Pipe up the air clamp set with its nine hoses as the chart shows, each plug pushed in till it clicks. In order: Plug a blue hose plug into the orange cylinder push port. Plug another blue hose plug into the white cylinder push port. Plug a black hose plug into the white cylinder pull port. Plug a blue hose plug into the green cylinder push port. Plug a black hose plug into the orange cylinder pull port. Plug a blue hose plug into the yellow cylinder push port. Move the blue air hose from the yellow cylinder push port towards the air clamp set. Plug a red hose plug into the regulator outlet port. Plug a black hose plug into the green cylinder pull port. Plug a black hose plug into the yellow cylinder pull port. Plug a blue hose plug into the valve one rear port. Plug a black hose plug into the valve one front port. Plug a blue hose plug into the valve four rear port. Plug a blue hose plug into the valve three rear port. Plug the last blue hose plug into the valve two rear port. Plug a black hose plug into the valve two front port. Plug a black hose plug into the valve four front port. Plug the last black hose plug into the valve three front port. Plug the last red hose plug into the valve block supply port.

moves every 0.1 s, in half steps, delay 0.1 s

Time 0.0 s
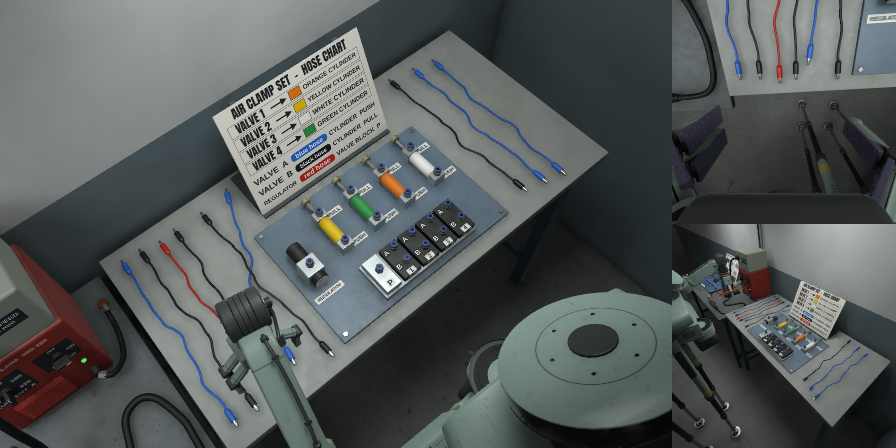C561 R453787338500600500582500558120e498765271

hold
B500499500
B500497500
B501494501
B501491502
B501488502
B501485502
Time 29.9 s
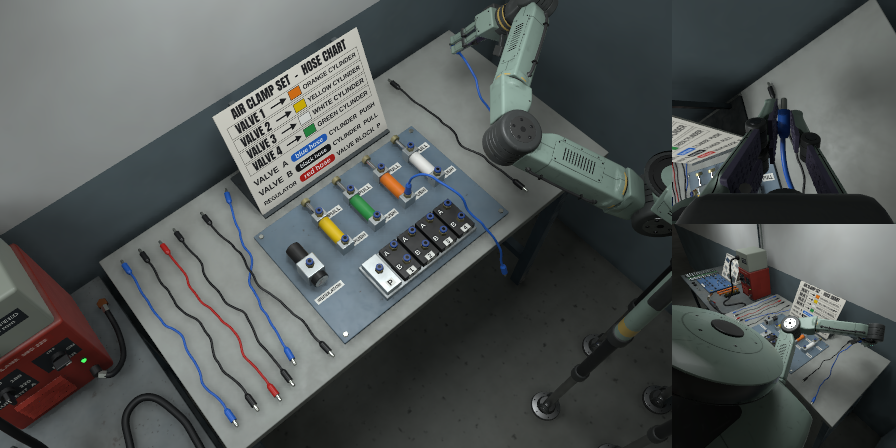C561 R566801549441576525580555522013e578767447

R511464430468518510500
R511464430468518510500e514460460
R511466432468518510500e508476464
R513464432468518508500e500494470
R511464430466518506500
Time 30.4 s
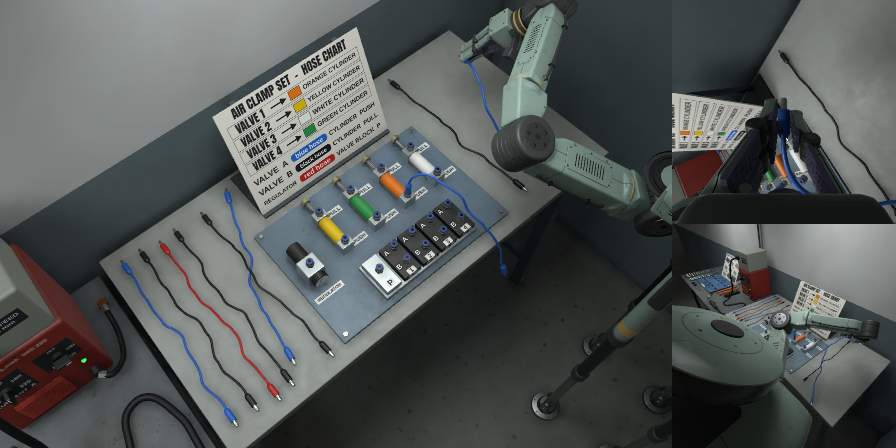C561 R568792532436575516575566494013e579758437

R511466430466518506500
R511464430466518508500
R511466430464518506500
R507470430464518504500
R503478430466516504500
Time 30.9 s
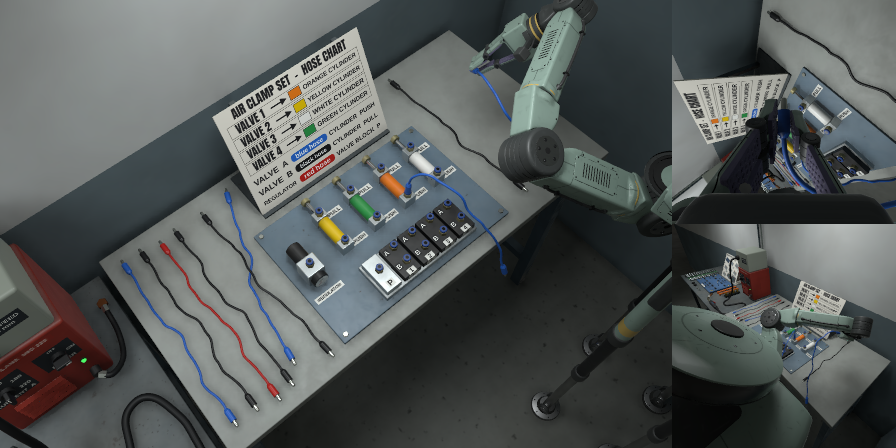C561 R572782512432573504565564459013e581753426

R499484426466516504500e515482450
R491492426464516502500
R483502428464516500500
R473516436466516500500
R465528442466516500500
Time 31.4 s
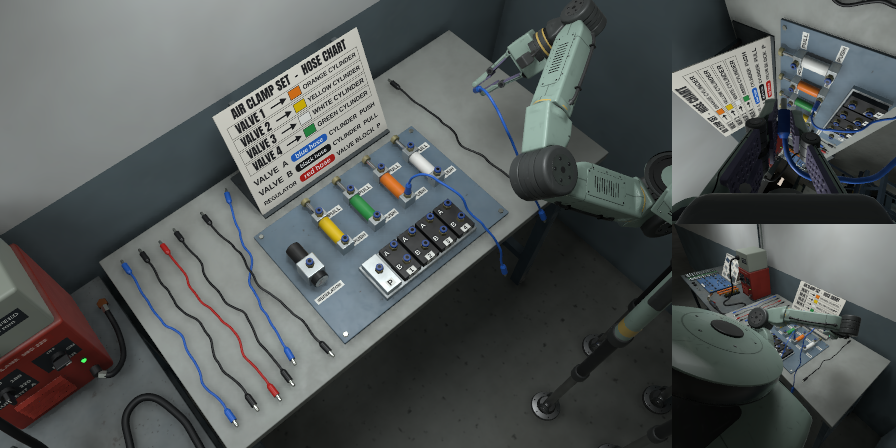C561 R571778495429570495555551434013e584750413

R461540450466516500500e504512460
R457548457464516498500e504510466
R460552464466516498500e500510478
R460558470466516498500e496512484
R464570472466516498500e494516490
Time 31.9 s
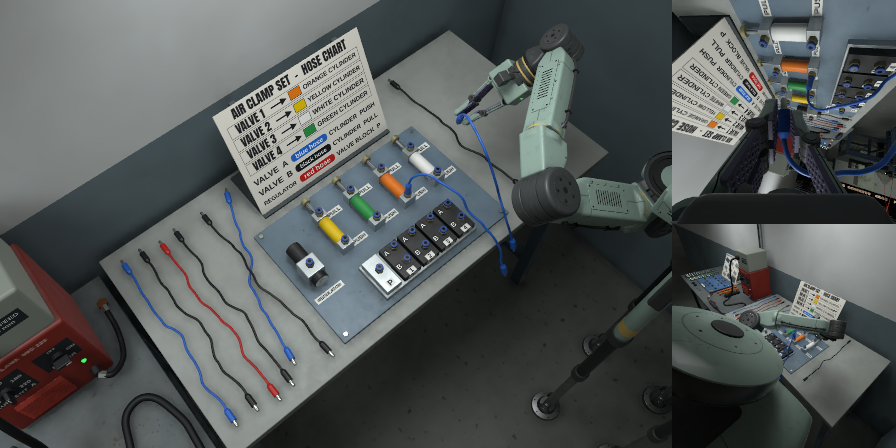C561 R560789481427566483542524413013e584754403

R468580476468514496500e492518496
R476590482476510496500e486524502
R484590488486506498500e482528506
R494580494
R500556498
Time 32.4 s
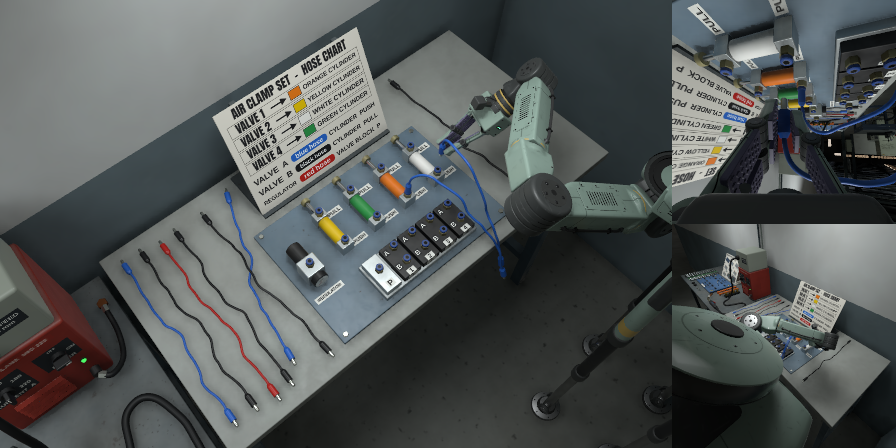C561 R552811475426562475533501406013e581759403

R502530500500502498500
R500510500
hold
hold
hold
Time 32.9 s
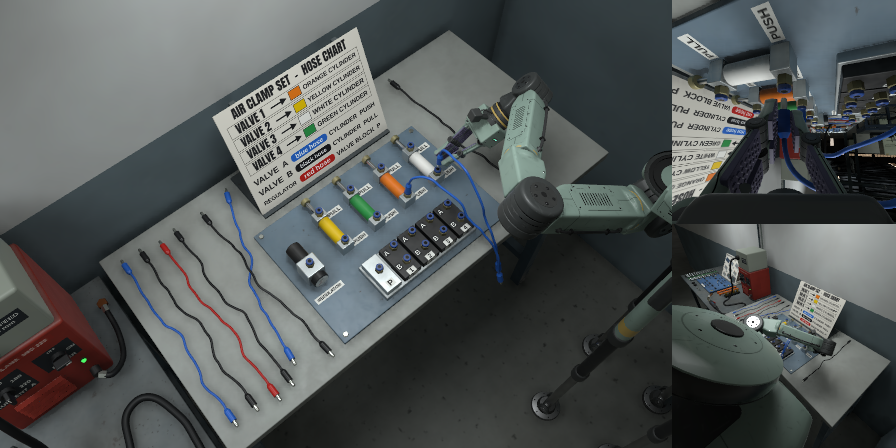C561 R552819475426562475532500405013e579763403

hold
hold
hold
hold
hold
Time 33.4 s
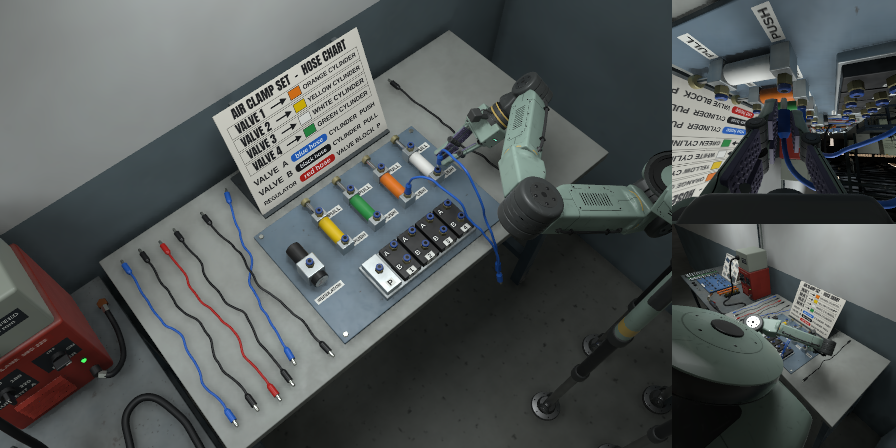C561 R552819475426562475532500405013e579763403

hold
hold
hold
hold
hold
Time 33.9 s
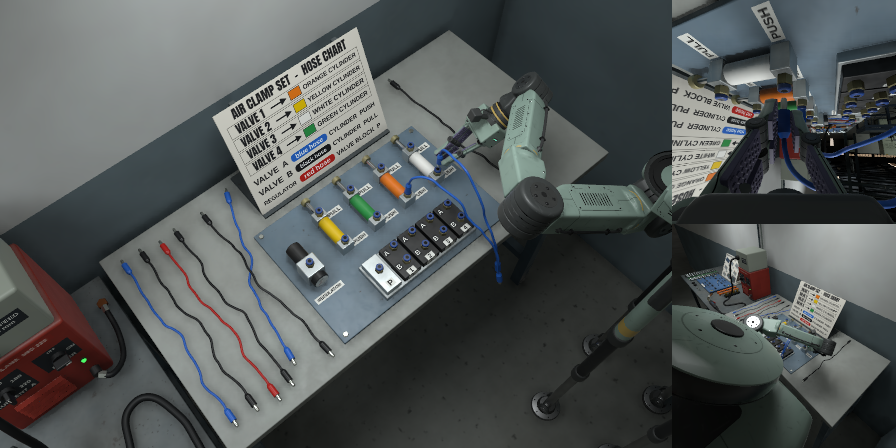C561 R552819475426562475532500405013e579763403

hold
hold
hold
hold
hold
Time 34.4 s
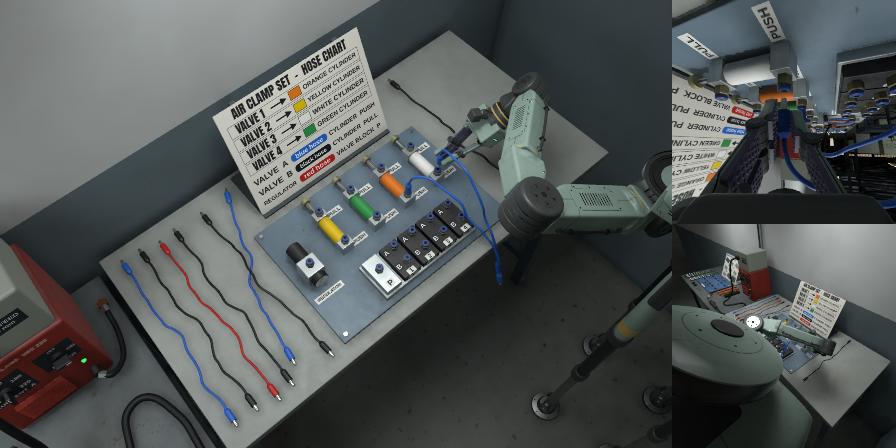C561 R552819475426562475532500405013e579763403

hold
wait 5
R500504500
R500506500498498502500
R498508500
R498508500498500500500
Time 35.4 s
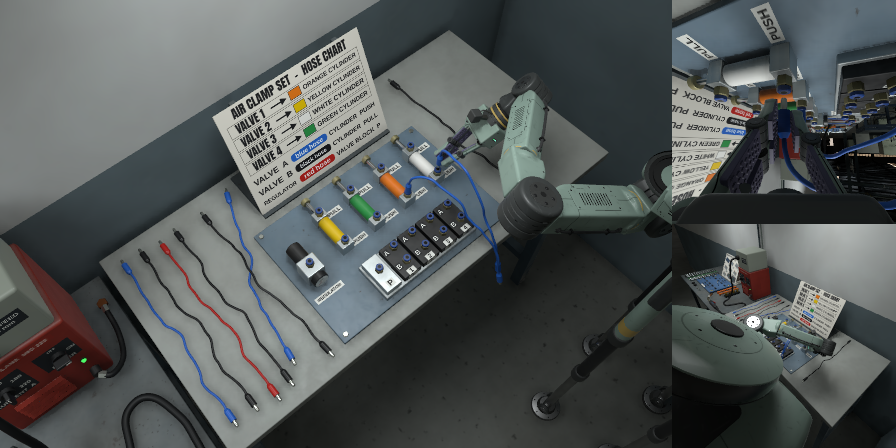C561 R552820475425561474532500405013e579763404

R500510500
R502510500
R500510500
R500510500
R500510500
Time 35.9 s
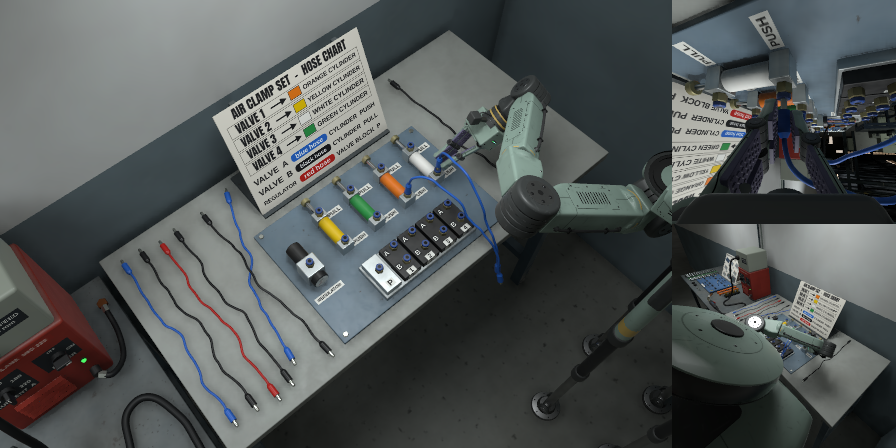C561 R551822475425561474532499405013e578764405

R500510500
R500512500
R500514500
R500512500
R500514500
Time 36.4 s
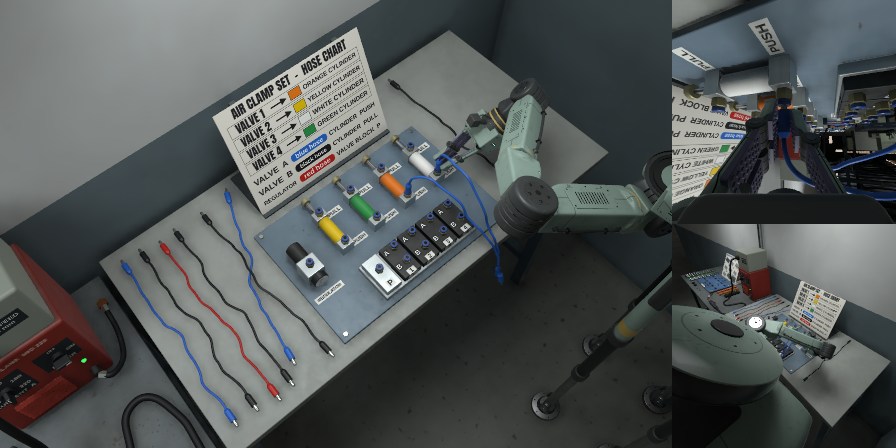C561 R551824475425560474533500405013e577765405

R500518500
R500520500
R500518500
R500520500
R500524500
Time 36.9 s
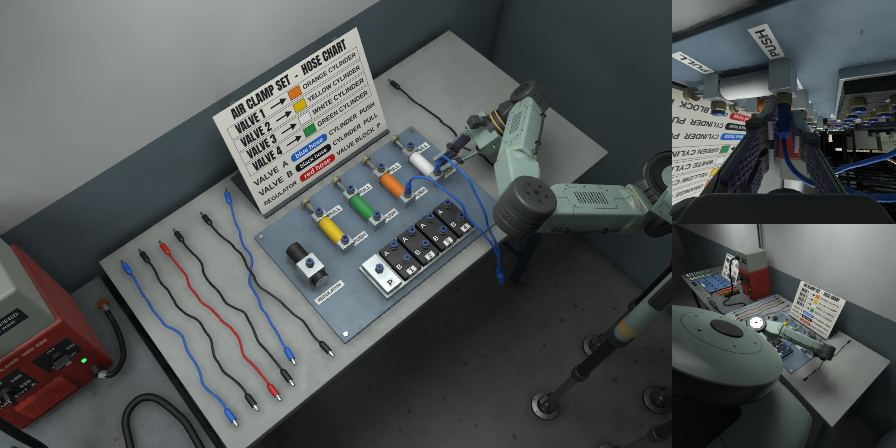C561 R552825475424560474533500405013e577766406

R498500502500500498500
hold
R500500500502500496500
hold
hold
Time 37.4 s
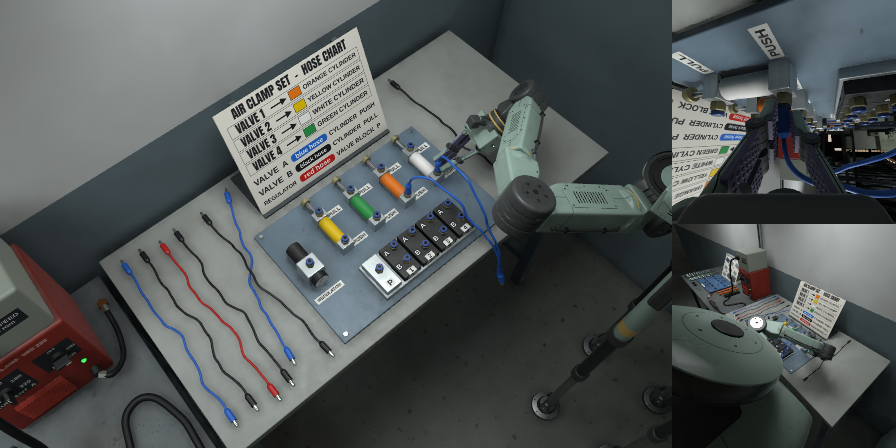C561 R551825475425560473533499406013e577766406

hold
R500496502500502498500
hold
R502494502
hold
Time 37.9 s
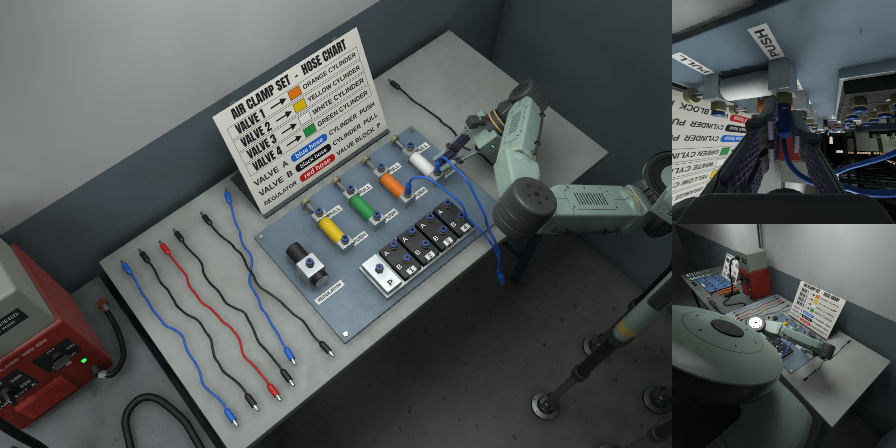C561 R551825475425561474532499405013e577766405

hold
R500500500500500500500
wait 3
R500500500500500500514
R500500500500500500512
hold
hold
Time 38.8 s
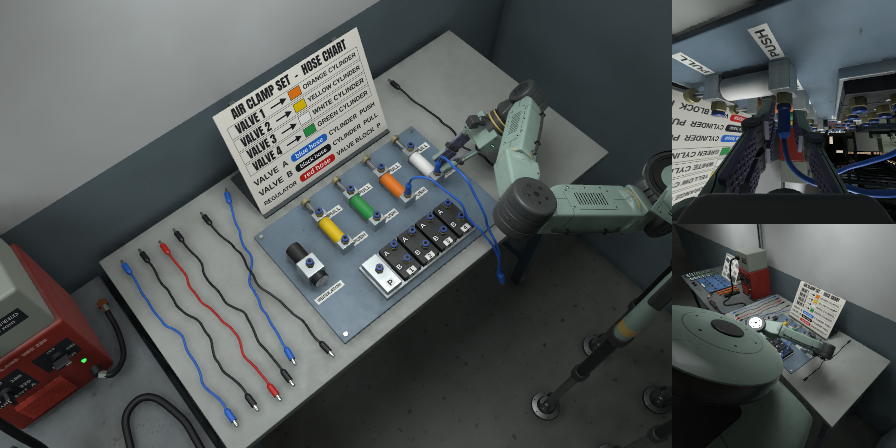C561 R551825475425561474532499405023e577766405

R508492504
R524476510
R538462526502500500500
R539456552506496502500
R529458570514492502500
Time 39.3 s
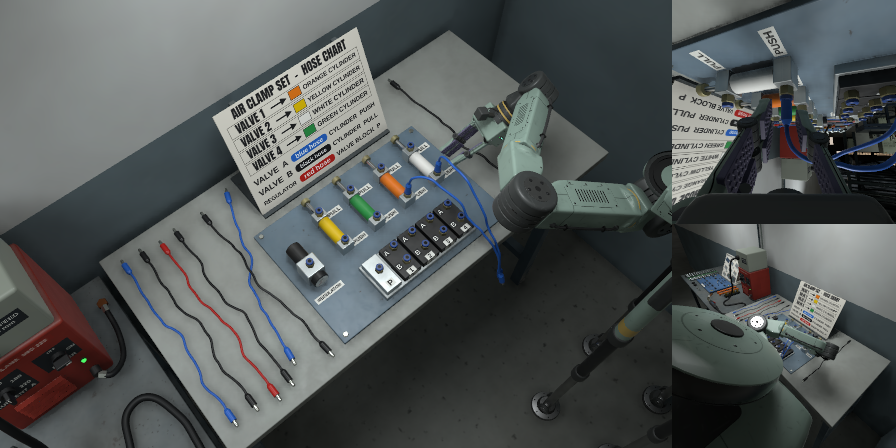C561 R557820478425561475532500405026e577764408

R509472568526488504500
R493486554532486504500e494506528
R485492548536484504500
R485494546536484504500
R483498544534484504500
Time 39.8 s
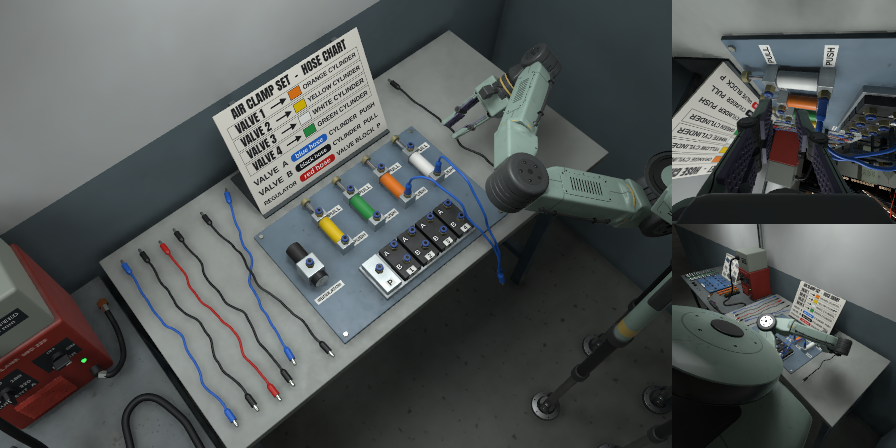C561 R558814493426565481542522412026e575765419

R481498544536484504500
R479500544536484502500
R479500542536484500500e494516510
R479500542534482500500e502492512
R479500542534482500500e502492512
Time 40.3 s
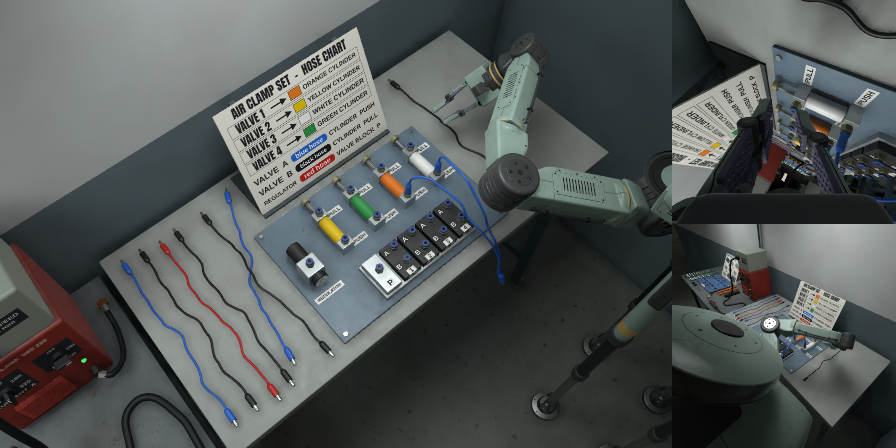C561 R553813506428569492556550434026e573771423

R481500542534482498500e496510512
R479500542536482498500e492522512
R477500542534482498500
R479502542534482496500
R479500542534482496500
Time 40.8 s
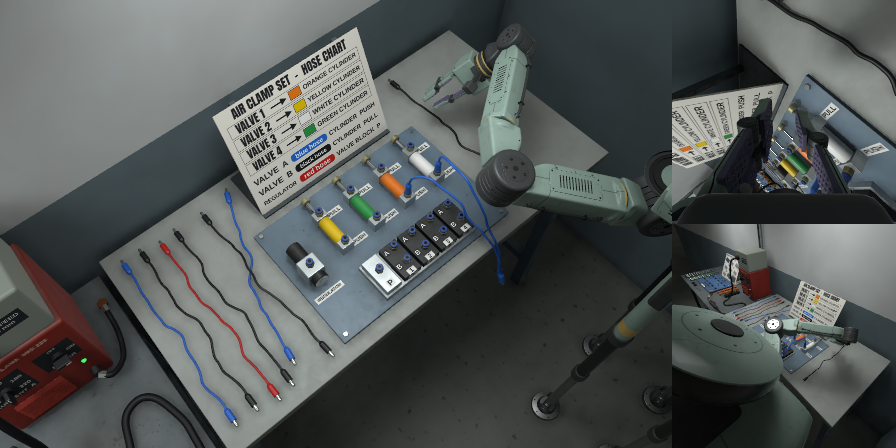C561 R547813517431573502567564463026e572773427

R479500542534482496500
R479500542534480494500
R479500542534480494500
R479500542532480494500e496520518
R479502542532480492500e498520518
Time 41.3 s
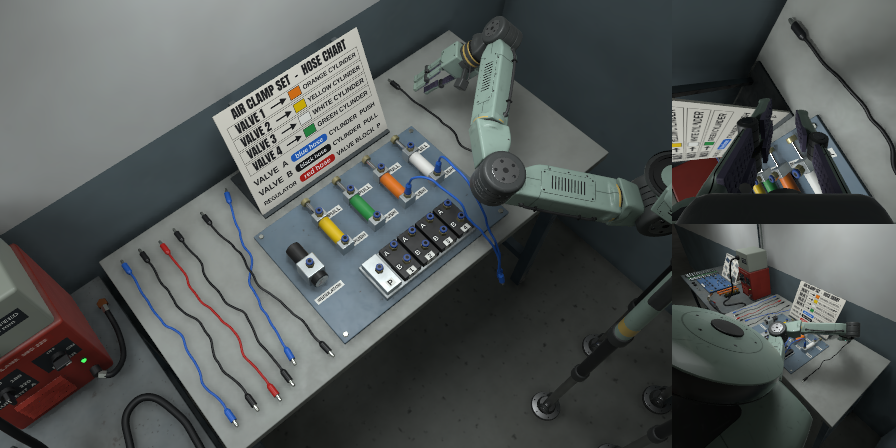C561 R542814528434575511575566493026e570781432

R479504542534480490500
R479504542532482492500
R479506542532480490500
R479508542532480490500
R478512540530480488500
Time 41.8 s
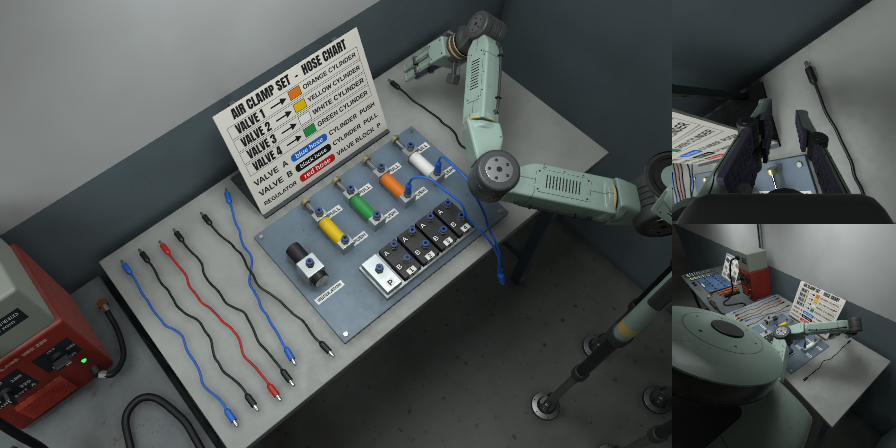C561 R536814539439576521579556526026e570788438

R476512538530480488500
R478518538530480488500
R478526538532480486500
R478538540530480486500
R478550536526482488500
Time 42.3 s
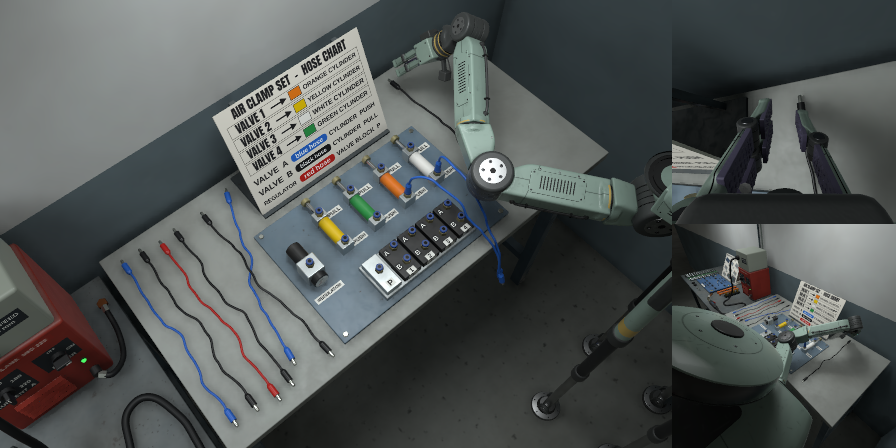C561 R530820551445577532577532556026e570797444

R484560526516488492500
R490554514
R496532506
hold
hold
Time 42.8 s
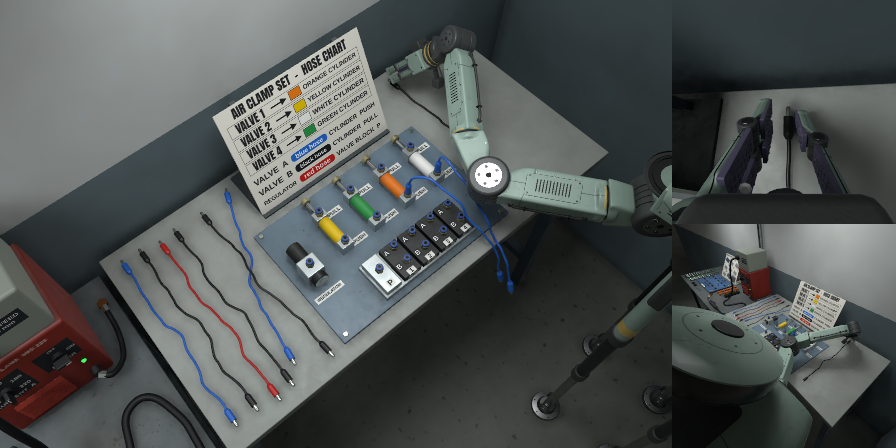C561 R527831556446577535574522564026e571806448

hold
hold
hold
hold
hold
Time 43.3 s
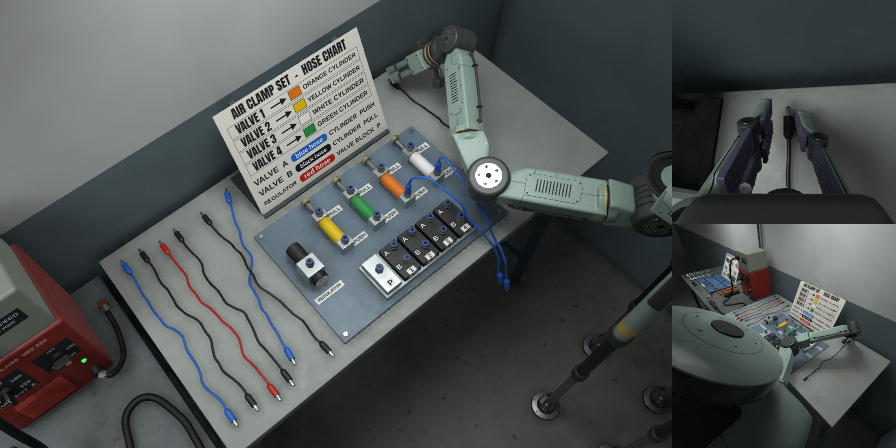C561 R527831556446577535574523564026e571806447

hold
hold
hold
hold
hold
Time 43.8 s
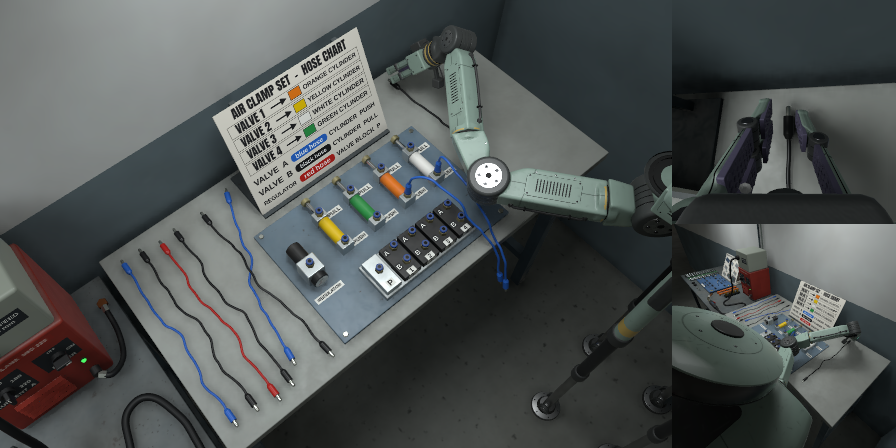C561 R527831556446577535574523564026e571806447

hold
hold
hold
hold
hold
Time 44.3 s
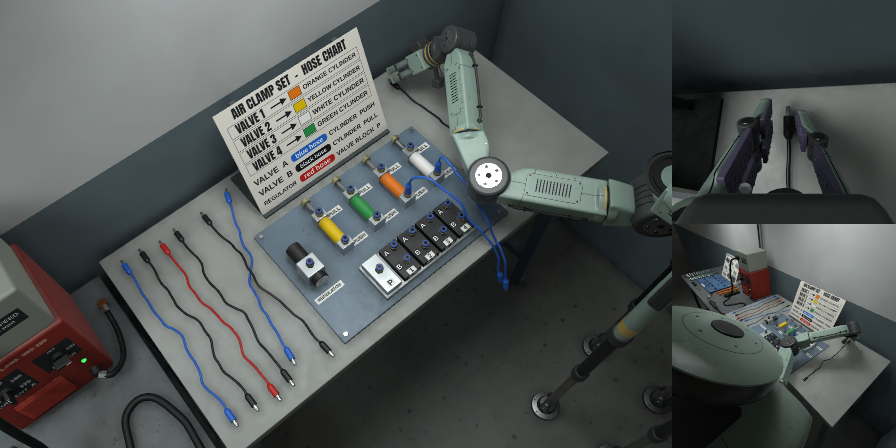C561 R527831556446577535574523564026e571806447

hold
hold
hold
hold
hold
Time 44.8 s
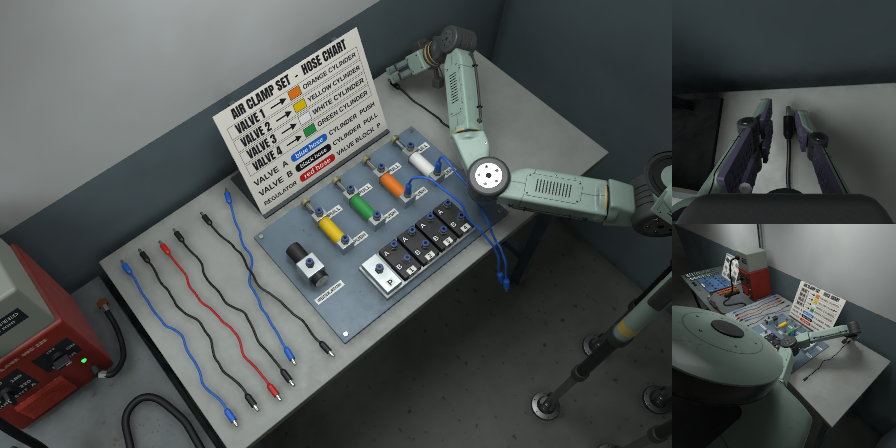C561 R527831556446577535574523564026e571806447

hold
hold
hold
R498516498
R498532498
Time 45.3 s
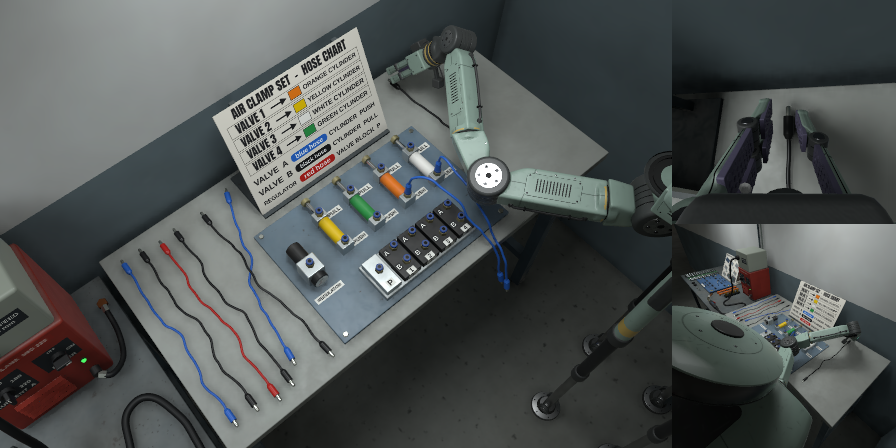C561 R527831556446577535574523564026e571806447

R498538498
R498532498
R500526498
R500518500
R500508500
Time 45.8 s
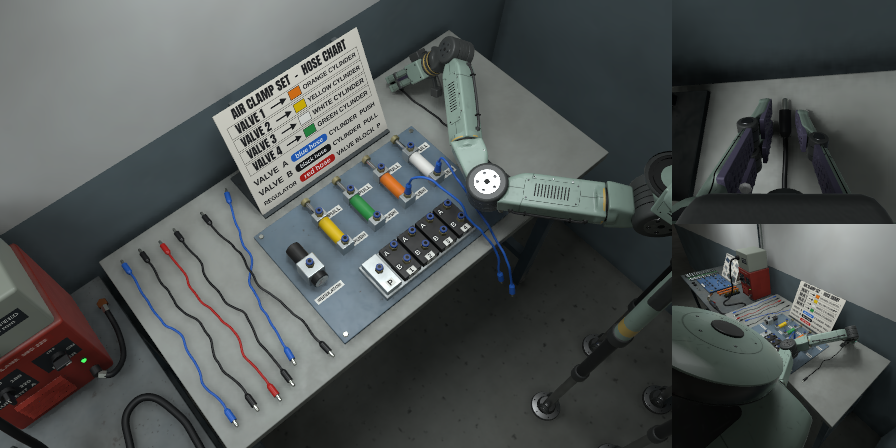C561 R527840555446577535574523564026e571811446

R500504500
hold
R500500500500500500474
hold
hold
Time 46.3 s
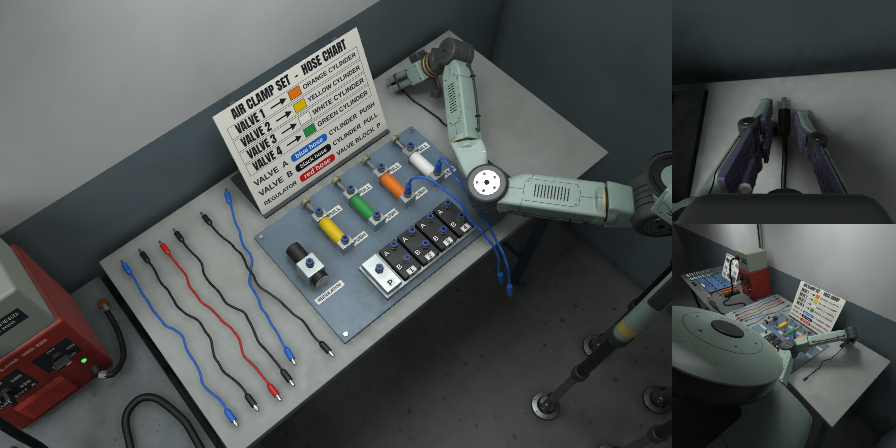C561 R527841555446577535574523564022e572812446

hold
hold
R500502502
hold
hold
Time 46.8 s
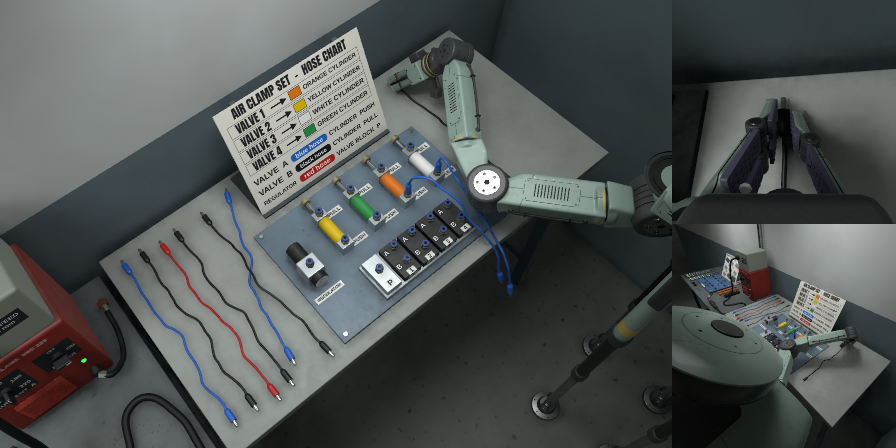C561 R527840555446577535574523564014e572812446

hold
hold
hold
hold
hold
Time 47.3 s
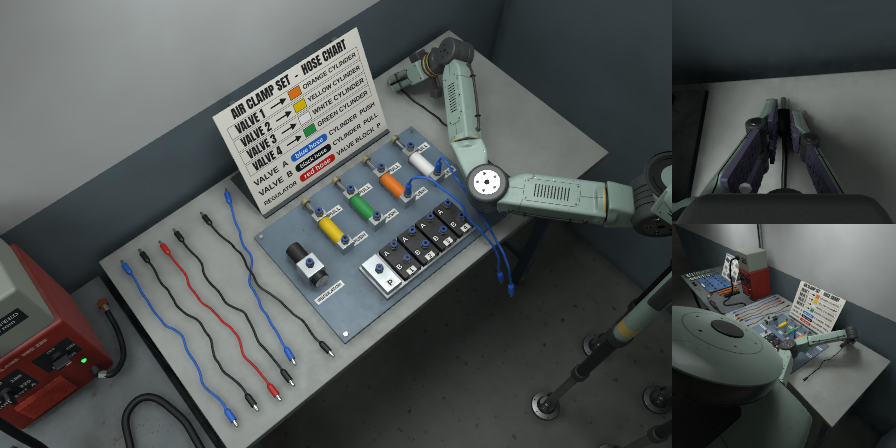C561 R527840555446577535574523564013e572812446

R504476496e498482494
R508446490500502500500e494466494
R510420482492508504500e494452494
R514414478482514510500e496446494
R514424476476516512500e498438496
